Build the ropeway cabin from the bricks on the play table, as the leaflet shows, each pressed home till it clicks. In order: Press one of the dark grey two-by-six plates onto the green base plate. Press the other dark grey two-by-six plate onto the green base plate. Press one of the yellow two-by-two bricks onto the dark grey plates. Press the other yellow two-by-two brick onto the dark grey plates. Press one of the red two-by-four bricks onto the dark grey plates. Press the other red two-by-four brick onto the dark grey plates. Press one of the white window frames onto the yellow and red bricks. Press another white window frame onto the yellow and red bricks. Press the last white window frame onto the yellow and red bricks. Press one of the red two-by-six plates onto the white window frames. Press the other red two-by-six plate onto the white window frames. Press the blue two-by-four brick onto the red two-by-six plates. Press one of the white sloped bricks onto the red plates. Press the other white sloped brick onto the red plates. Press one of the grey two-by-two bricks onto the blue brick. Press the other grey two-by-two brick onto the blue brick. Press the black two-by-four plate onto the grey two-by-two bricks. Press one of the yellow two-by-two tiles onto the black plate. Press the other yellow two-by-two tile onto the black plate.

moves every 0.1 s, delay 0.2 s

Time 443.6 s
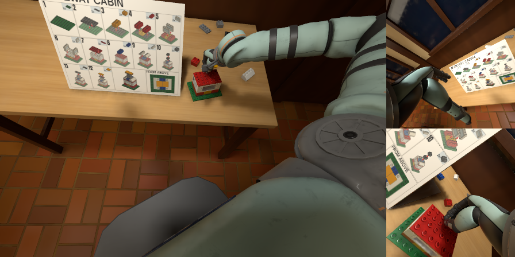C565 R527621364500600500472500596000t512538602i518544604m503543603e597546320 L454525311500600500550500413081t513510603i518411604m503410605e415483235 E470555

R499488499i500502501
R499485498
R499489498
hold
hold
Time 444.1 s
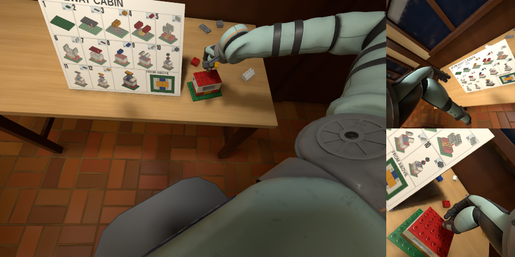C565 R527617364500600500472500596003t513532604i518547606m503547605e598544319 L454525311500600500550500413081t513510603i518411604m503410605e415483234 E470555

hold
R501496500500498500500t500494501i500506500m500506501
R503493500500496500500t500488501i500512500m500512501
R506488500500493500500t500483500i500516500m500517500
R508484501500490500500t500481500i500518500m500517500
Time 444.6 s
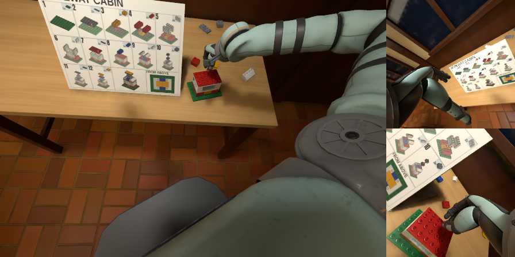C565 R527616364500600500470500595008t513529604i518550606m503550605e599543318 L454525311500600500550500413081t513510603i518411604m503410605e415483234 E470555

R510482502500487499500t500481500i500518500m500519500
R511483502500484499500t500481500i500519500m500519500
R511487503500483500500t500482499i500518499m500519499
R511491503500484501500t500486498i500511499m500514499
R511494503500484500500t500491499i500507499
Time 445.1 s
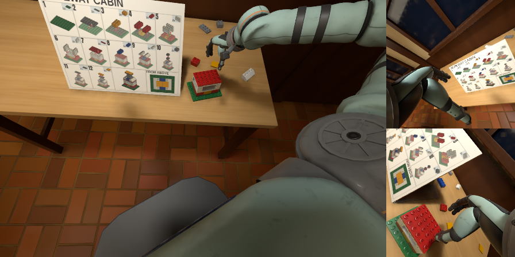C565 R532608366501600500448501585063t513502605i518578606m503577606e603536313 L454525311500600500550500413081t513510603i518411604m503410605e415483235 E470555

R510495504500484500500
R510495504500483500500
R510496503500483500500
R510496503500484500500
R509496503500483500500
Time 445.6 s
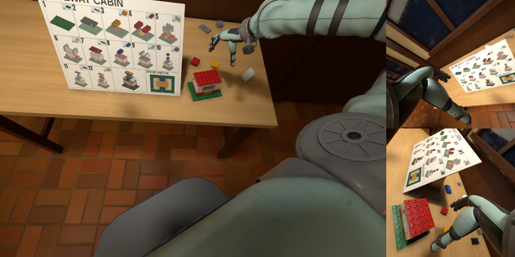C565 R538606368500600499424500565081t513491604i518588605m503588605e606532310 L454525311500600500550500413081t513510603i518411604m503410605e415483234 E470555

R509496502500483500500
R509496502500483500500
R509496503500483500500
R509496503500484500500
R508496502500486500500
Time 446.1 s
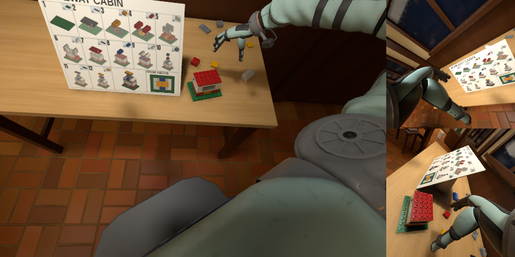C565 R543605371500600499408500538081t513491604i518588605m503588605e606533310 L454525311500600500550500413081t513510603i518411604m503410605e415483234 E470555

R506496501500488500500
R505498500500492500500
R503498500500495500500
hold
hold
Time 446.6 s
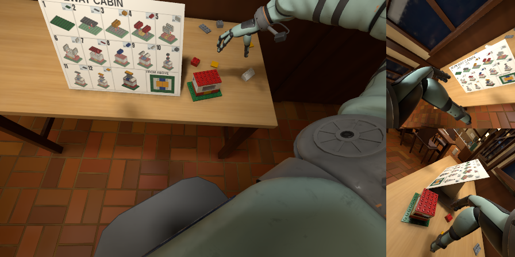C565 R547604372500600499401500517081t513491604i518588605m503588605e605536311 L454525311500600500550500413081t513510603i518411604m503410605e414483234 E470555

hold
B503499502
B512498506
B525495512
B537493518
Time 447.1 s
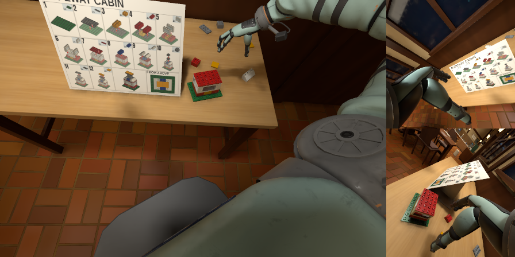C565 R546604373500600499401500516081t513491604i518588605m503588605e605536312 L454525311500600500550500413081t513510603i518411604m503410605e414483235 E470555

B546492523
B552491527
B555490529
B555490528
B552490526
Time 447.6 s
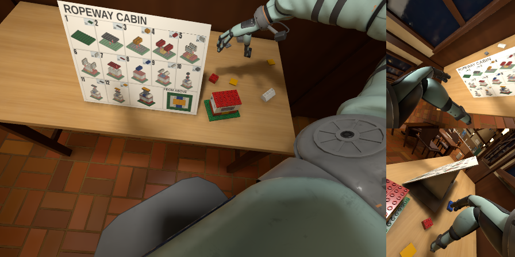C565 R546604372500600499401500516081t513491604i518588605m503588605e607536308 L453525312500600499550499413081t513510603i518411604m503410605e416483233 E470555

B545492523
B535494518
R501496496501500500500 B523495512
R501495495 B510498505
hold
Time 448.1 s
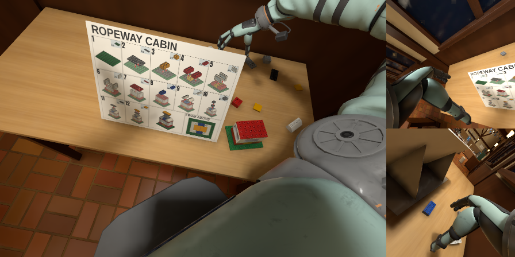C565 R547604371500600499401500516081t513491604i518588605m503588605e607535308 L454525310500600499550499413081t513510603i518411604m503410605e416483231 E470555

hold
hold
hold
hold
hold
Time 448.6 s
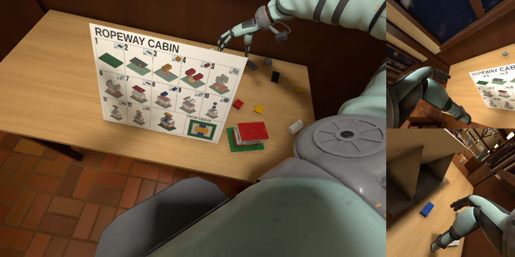C565 R547604373500600500401500516081t513491604i518588605m503588605e605536312 L454525311500600500550500413081t513510603i518411604m503410605e414483235 E470555

hold
hold
hold
R496502498i500501500
R492506497500499500500
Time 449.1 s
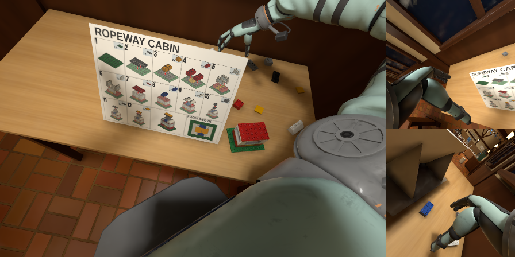C565 R547604372500600500401500516081t513491604i518588605m503588605e605536312 L454525311500600500550500413081t513510603i518411604m503410605e414483235 E470555

R486511495500498500500
R480516493500497500500
R475522491501496500500
R471527489501495500500
R472531488500496500500
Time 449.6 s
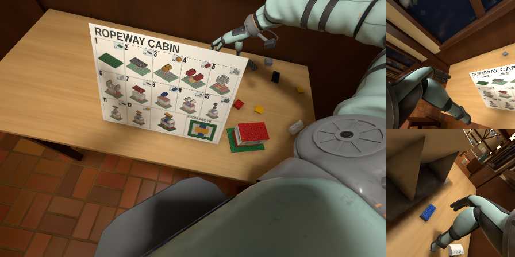C565 R539611370500600499401500512081t513491604i518587605m503588605e603539314 L454525311500600500550500413081t513510603i518411604m503410605e414483234 E470555

R475532489500497500500
R481529491501497500500
R487525492
R492518494
R495511496500499500500
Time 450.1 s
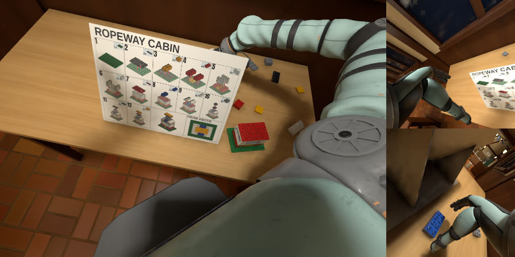C565 R527628365500600500400500505081t513491604i518587605m503588605e597551320 L454525311500600500550500413081t513510603i518411604m503410605e415483234 E470555

R498505497
R499500498
hold
hold
hold
hold
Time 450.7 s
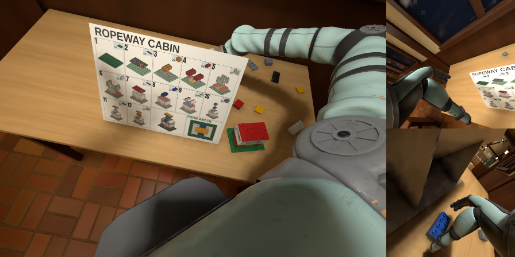C565 R525633364500600500400500505081t513491604i518587605m503588605e595555321 L454525311500600500550500413081t513510603i518411604m503410605e415483234 E470555

R500504500e495502503
R499509502
R499511502
R500511501
R501508500
R500505499
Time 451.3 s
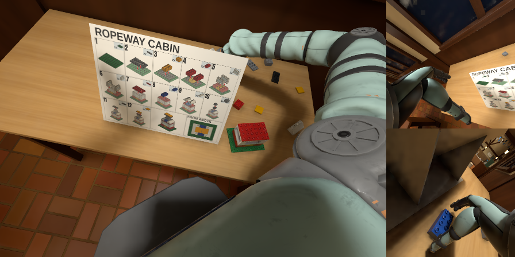C565 R525638365500600499400500504081t513491604i518587605m503588605e593557322 L454525311500600500550500413081t513510603i518411604m503410605e415483234 E470555

hold
hold
hold
Rt500508501i500495501m500494501
Ri500495501
Ri500496500m500495500
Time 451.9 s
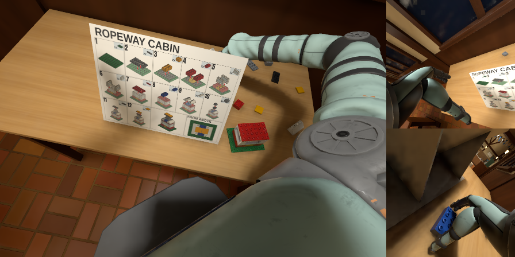C565 R525640365500600500400500505081t513491604i518587605m503588605e592559322 L454525311500600500550500413081t513510603i518411604m503410605e415483234 E470555

Rt500504500i500501499m500496500
Rt500504500m500496500
Rt500504500i500504498m500495500
Rt500504500i500508498m500495500
Rt500504500m500496500
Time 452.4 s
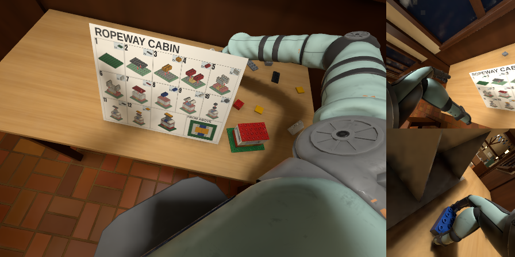C565 R525640365500600500400500505067t513500605i518579607m503580606e592559322 L454525311500600500550500413081t513510603i518411604m503410605e415483234 E470555

Rt500504500m500495500
Rt500502500i500501500m500499500
Rt500508500i500495501m500497499
Rt500515499i500491502m500495499
Rt500516499i500491502m500494499
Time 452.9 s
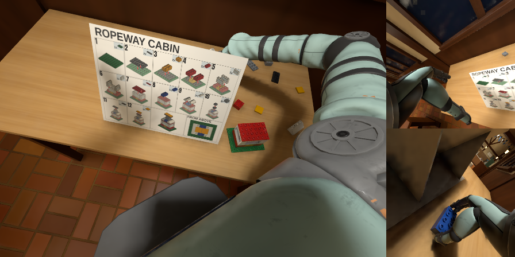C565 R525640365500600500400500505066t513503605i518586605m503577606e592559322 L454525311500600500550500413081t513510603i518411604m503410605e415483234 E470555

Rt500516499i500492501m500490499
Ri500492501m501488499
hold
Rt499516499i500494501
hold
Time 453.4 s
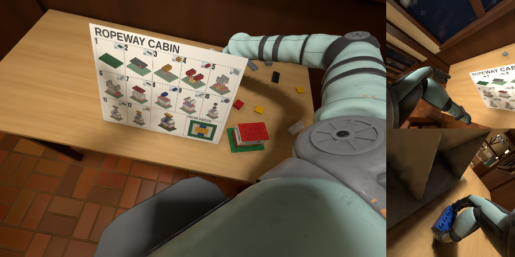C565 R525640365500600500400500505059t514506605i518578607m503577605e592559322 L454525311500600500550500413081t513510603i518411604m503410605e415483234 E470555

hold
R500494499
R500489500
R501481500
R503473500501501500500
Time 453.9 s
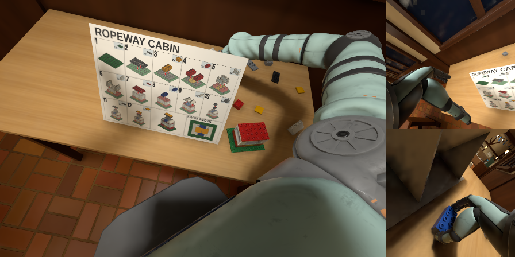C565 R525639365500600500400500505059t513506605i518578607m504577605e593559322 L454525311500600500550500413081t513510603i518411604m503410605e415483234 E470555

R507468502
R512465504500502500500
R518464505500503500500
R522464507500504500500
R526466508500504500500
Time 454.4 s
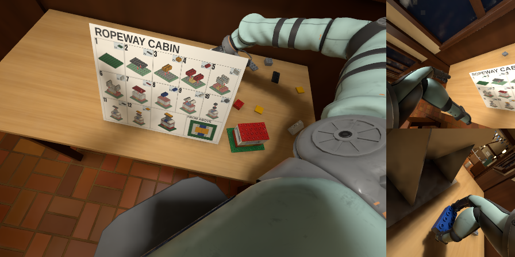C565 R529624367500600501400500507059t513506605i518578607m504577605e597550320 L454525311500600500550500413081t513510603i518411604m503410605e415483234 E470555

R528468508500504500500
R526473507500504500500t501517498i499496500
R521478505500503500500
R515484503
R509489501499501500500
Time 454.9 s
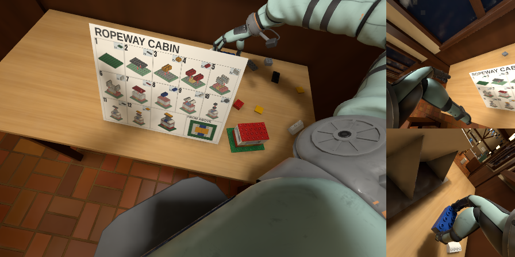C565 R543607372500600501401500515059t513506605i518578607m504577605e604539313 L454525311500600500550500413081t513510603i518411604m503410605e414483235 E470555

R503494499
R501497499
R500498499
hold
B499500499
B492500491
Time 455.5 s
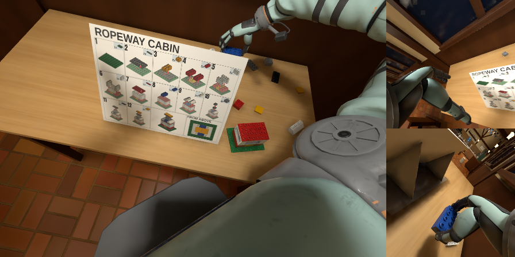C565 R547604373500600500401500516059t514507604i517578607m504577605e605537311 L454525311500600500550500413081t513510603i518411604m503410605e414483234 E470555

B479501475
R502496496501500500500 B465502459
B454503446
B447504438
Rt499516499i500496501m500489500 B445504436
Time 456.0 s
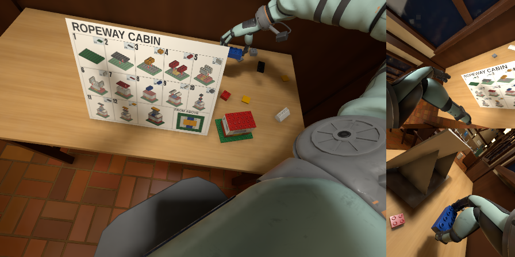C565 R548604371500600500401500516059t514507604i517578607m504577605e604536313 L454525310500600499550499413081t513510603i518411604m503410605e414482232 E470555

B449504439
R496500501 B456503447
B467502461
B481501478
hold
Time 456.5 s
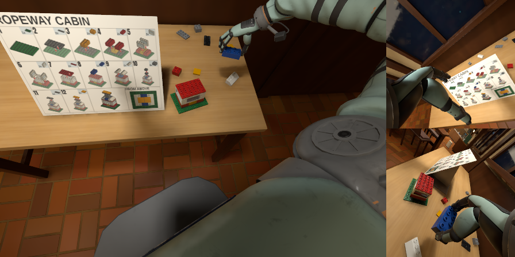C565 R546604373500600501401500516059t513506605i517579607m503577606e602537316 L453525312500600500550500413081t513510603i518411604m503410605e412484236 E470555

hold
hold
hold
hold
hold
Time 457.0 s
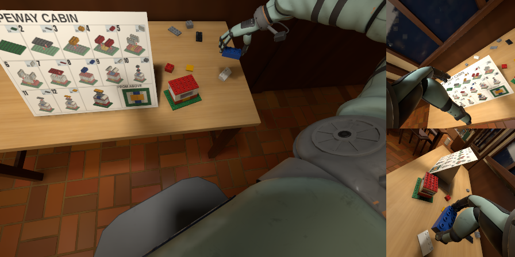C565 R547604373500600500401500516059t513506605i517579607m503577606e606537311 L453526312500600499550499413081t513510603i518411604m503410605e415483234 E470555

hold
hold
R496499498500502500500
R493499495500504500500
R488499492500508500500
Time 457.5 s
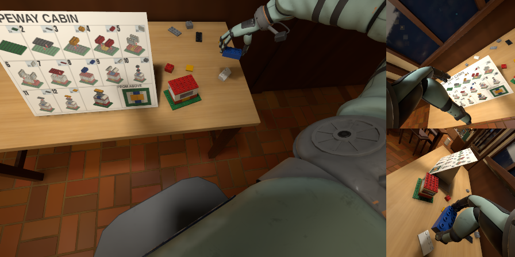C565 R546604373500600500401500516059t513506605i517579607m503577606e605537311 L454525311500600500550500413081t513510603i518411604m503410605e414483235 E470555

R482499489500512500500
R477499486500515500500
R473499485500517500500
R471499485500517500500
R471500485500517500500
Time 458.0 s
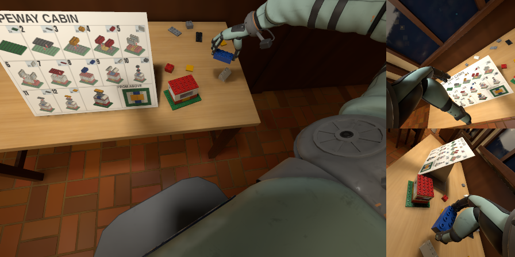C565 R538605368501600500407501537059t513506605i517579607m503577606e606535311 L454525311500600500550500413081t513510603i518411604m503410605e414483235 E470555

R471501484500518500500 L500498498
R472501483500518500500
R472500484501518500500
R472501485501518500500
R472506485501518500500
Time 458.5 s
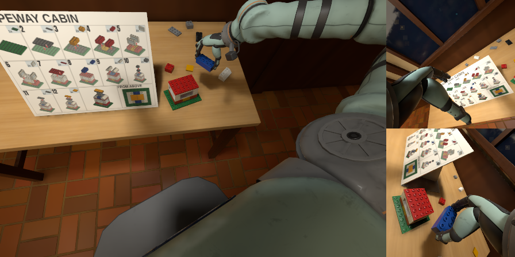C565 R522606359501600499424501565059t513506605i517579607m503577606e603536314 L454525311500600500550500413081t513510603i518411604m503410605e415483235 E470555

R473512486501517500500
R476516487501515500500
R481518488501513500500
R487515490500510500500
R492510493500506500500
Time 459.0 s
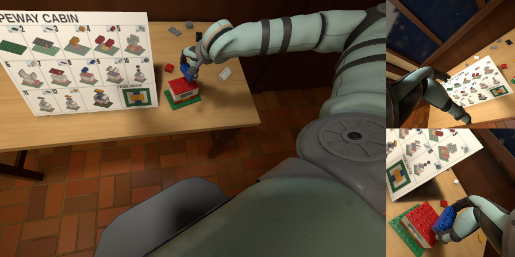C565 R508613352501600501448500585059t513507605i517579607m503577606e592547323 L454525311500600500550500413081t513510603i518411604m503410605e415483234 E470555

R497504496
R499500498
hold
hold
R501501499
R501504498
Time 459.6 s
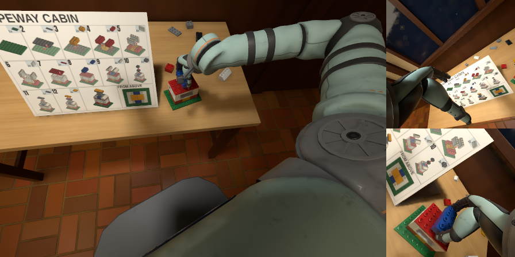C565 R505617350502600500454500589059t513507605i517578607m503577606e587553326 L454525311500600500550500413081t513510603i518411604m503410605e415483235 E470555

R501505497
R501504497
hold
hold
hold
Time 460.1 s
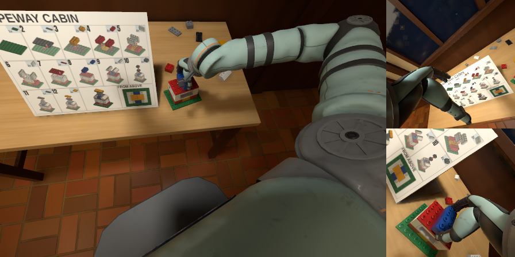C565 R506620350501600500454500589059t513507605i517578607m503577606e588554325 L454525311500600500550500413081t513510603i518411604m503410605e415483235 E470555

R499499498501499501500
hold
R500500499
hold
R500501499
Re497499501
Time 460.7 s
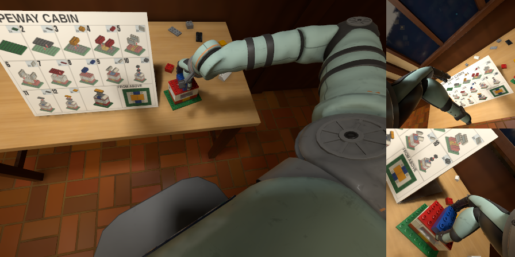C565 R506620350501600501454499589059t513507605i517579607m503577606e588555325 L454525311500600500550500413081t513510603i518411604m503410605e415483235 E470555

R500502499
hold
R500502499
hold
hold
R500503499t500525496i501489500m500486498
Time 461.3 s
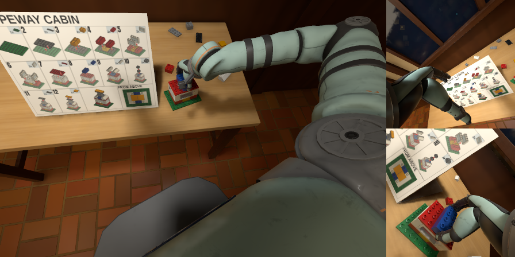C565 R506621350500600501454499589059t513507605i517579607m503577606e587555326 L454526312500600500550500413081t513510603i518411604m503410605e415483235 E470555

R500504499t501534492i500482500m500483497
R500505499t501535492
R500506499t501536492i500483500m501482498
hold
R500507500
R500508500
R500508499t503536491i499481499m500484498
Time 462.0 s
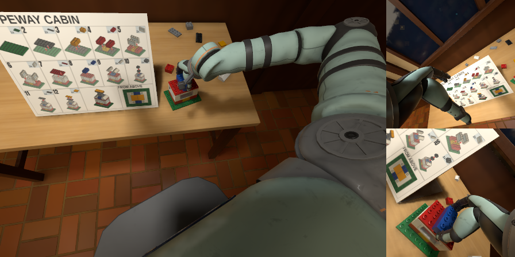C565 R505622351500600502454499589057t513507605i518576607m503577605e587555326 L454526312500600500550500413081t513510603i518411604m503410605e415484236 E470555

hold
hold
R500508499
hold
R501509499
